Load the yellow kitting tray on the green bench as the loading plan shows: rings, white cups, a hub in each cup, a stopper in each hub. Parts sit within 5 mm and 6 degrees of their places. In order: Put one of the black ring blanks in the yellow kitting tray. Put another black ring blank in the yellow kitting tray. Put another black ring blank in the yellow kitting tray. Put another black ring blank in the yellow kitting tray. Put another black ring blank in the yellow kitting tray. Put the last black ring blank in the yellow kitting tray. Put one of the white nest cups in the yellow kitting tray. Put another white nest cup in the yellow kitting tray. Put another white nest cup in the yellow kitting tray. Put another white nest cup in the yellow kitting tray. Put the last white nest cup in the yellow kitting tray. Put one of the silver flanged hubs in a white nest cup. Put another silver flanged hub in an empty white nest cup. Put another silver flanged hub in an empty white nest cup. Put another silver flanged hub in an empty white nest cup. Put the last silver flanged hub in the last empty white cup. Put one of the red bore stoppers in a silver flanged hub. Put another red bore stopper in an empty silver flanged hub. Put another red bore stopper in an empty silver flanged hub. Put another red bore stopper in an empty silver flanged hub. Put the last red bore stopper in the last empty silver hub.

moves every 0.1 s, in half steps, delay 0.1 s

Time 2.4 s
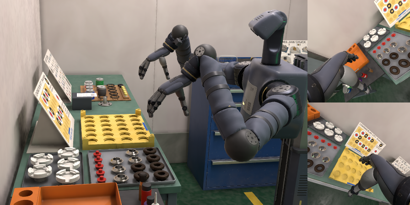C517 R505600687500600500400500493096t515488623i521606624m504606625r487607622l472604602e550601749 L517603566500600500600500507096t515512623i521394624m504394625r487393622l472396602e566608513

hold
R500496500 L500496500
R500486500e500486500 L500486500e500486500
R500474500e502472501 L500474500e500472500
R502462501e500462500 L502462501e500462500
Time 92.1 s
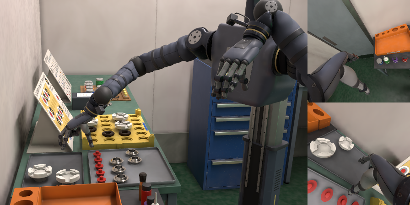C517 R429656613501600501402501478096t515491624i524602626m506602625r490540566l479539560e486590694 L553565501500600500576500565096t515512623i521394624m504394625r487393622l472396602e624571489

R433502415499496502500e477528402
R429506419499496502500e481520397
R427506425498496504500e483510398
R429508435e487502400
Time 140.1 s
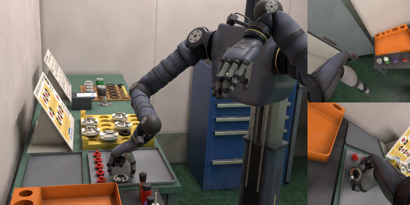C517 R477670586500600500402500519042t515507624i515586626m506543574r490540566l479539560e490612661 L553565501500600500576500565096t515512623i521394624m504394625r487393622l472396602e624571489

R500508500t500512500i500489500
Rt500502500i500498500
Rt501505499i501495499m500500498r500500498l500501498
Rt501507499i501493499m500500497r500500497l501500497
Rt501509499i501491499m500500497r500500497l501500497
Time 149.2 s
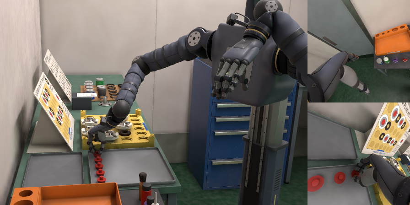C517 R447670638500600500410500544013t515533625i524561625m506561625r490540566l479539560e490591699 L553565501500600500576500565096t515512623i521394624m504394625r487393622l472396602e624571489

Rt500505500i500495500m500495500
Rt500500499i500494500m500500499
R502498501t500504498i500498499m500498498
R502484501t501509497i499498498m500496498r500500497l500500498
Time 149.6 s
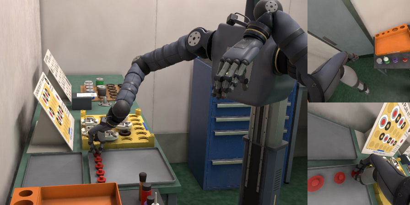C517 R447670638500600500410500544007t515535625i524556626m506558626r490540566l479539560e490591699 L553565501500600500576500565096t515512623i521394624m504394625r487393622l472396602e624571489

R500468504i499500499l500500497
R503452525t501506498m500497499r500500497
R507442546t500505499r500500497l500500497
R512446572i499497499
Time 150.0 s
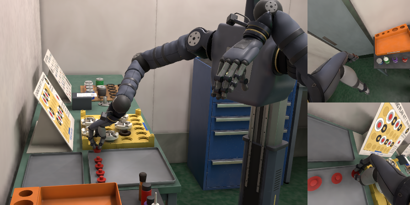C517 R448664641500600500410500544006t516537624i524557626m506558626r490540563l479539557e490586703 L553565501500600500576500565096t515512623i521394624m504394625r487393622l472396602e624571489

R515456590r500501498l500501498
R516466599m500496499r500501498
R514474603t500506498l500501499
R514478603m500496498r500501498l500501499
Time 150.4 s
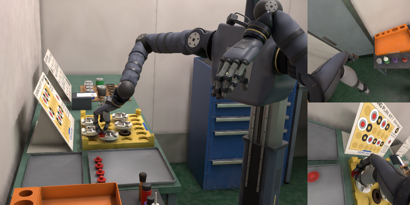C517 R451654659499600500410500544006t515536625i523557625m506558626r490541560l478540555e494564715 L553565501500600500576500565096t515512623i521394624m504394625r487393622l472396602e624571489

R516482604
R516484604i500497499e532406511
R515486606t500507498l501500499
R515490606
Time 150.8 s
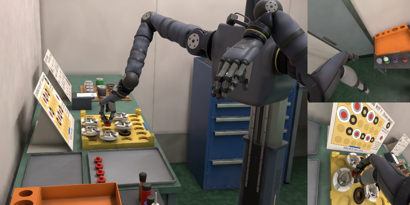C517 R454650682500600500410500544006t516536624i524557625m506558625r490542559l478541554e500541718 L553565501500600500576500565096t515512623i521394624m504394625r487393622l472396602e624571489

R515492606i499497499r500501499
R515494606
R515496606
R515498606
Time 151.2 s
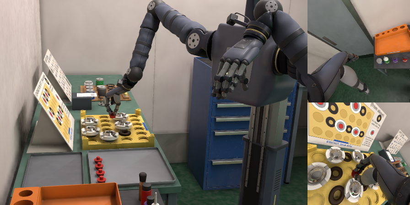C517 R458648705500600500410500544006t516536624i524557625m506558625r490542558l479541553e506528719 L553565501500600500576500565096t515512623i521394624m504394625r487393622l472396602e624571489

R516498604
R515500601
R514506592e544514531
R513510574e543524533
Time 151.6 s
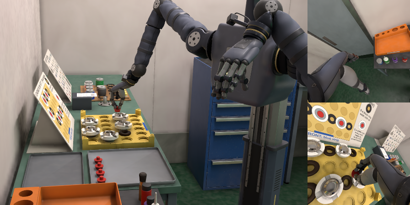C517 R461647728500600500410500544006t516536624i524557625m506558625r490542558l479541553e513526722 L553565501500600500576500565096t515512623i521394624m504394625r487393622l472396602e624571489

R509514553e533526526
R504510528e516516513
Re505506504
hold
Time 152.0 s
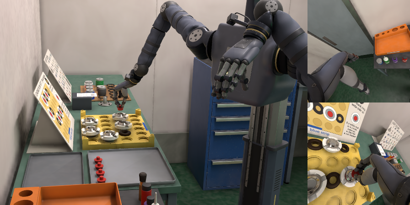C517 R463650740500600499410500544006t515536624i524557625m506558625r490542558l479541553e521531728 L553565501500600500576500565096t515512623i521394624m504394625r487393622l472396602e624571489

hold
hold
hold
R500516500
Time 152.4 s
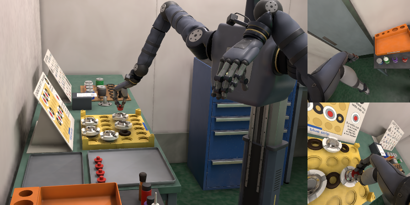C517 R463650740500600500410500544006t515536624i524557625m506558625r490542558l479541553e521531728 L553565501500600500576500565096t515512623i521394624m504394625r487393622l472396602e624571489

R501530498
R500530500
R500524500
R500516500
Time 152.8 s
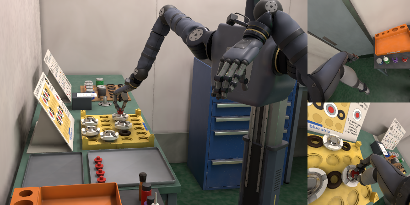C517 R463655740500600500410500544006t515536624i524557625m506558625r490542558l479541553e520535729 L553565501500600500576500565096t515512623i521394624m504394625r487393622l472396602e624571489

R500510500t499505499m500497499
Rt500502500i500499500m500499500
Rt500499500i500501500m500501500
R502494501t500498500i500503500m500502500
